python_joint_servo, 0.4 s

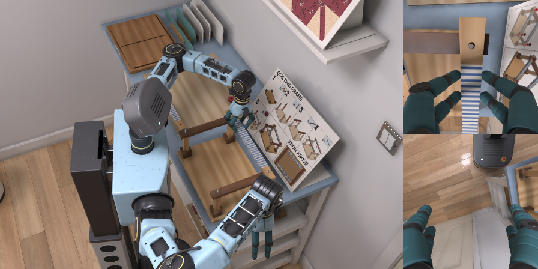R joints -12 125 35 122 129 -87 -45, 360 -250 1137, 0 0 -100, 0 100 0, 112, tips 19 -66 131, 19 66 131, -19 66 131, -19 -66 131. L joints 80 72 -75 119 92 -96 -116, 411 286 998, -1 -3 -100, 95 30 -1, 29, tips 19 23 130, 19 -22 131, -19 -22 131, -19 23 131. Torso joints 706. Base. Camera 123 -807 2259, 8 64 -76, 99 -11 1
right.servo_j([-0.210, 2.178, 0.609, 2.126, 2.249, -1.520, -0.780])
right.gripper.move(0.112)
right.move_thumb(0.019, -0.066, 0.131)
right.move_index(0.019, 0.066, 0.131)
right.move_middle(-0.019, 0.066, 0.131)
right.move_ring(-0.019, -0.066, 0.131)
left.servo_j([1.405, 1.260, -1.306, 2.069, 1.599, -1.673, -2.029])
left.gripper.move(0.029)
left.move_thumb(0.019, 0.023, 0.130)
left.move_index(0.019, -0.022, 0.131)
left.move_middle(-0.019, -0.022, 0.131)
left.move_ring(-0.019, 0.023, 0.131)
torso.move(0.706)
base.move(0.000, 0.000, 0.000)

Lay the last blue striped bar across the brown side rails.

left.servo_j([1.438, 1.370, -1.245, 2.037, 1.649, -1.736, -1.576])
left.gripper.move(0.044)
left.move_thumb(0.019, 0.030, 0.131)
left.move_index(0.019, -0.030, 0.131)
left.move_middle(-0.019, -0.031, 0.131)
left.move_ring(-0.019, 0.029, 0.131)
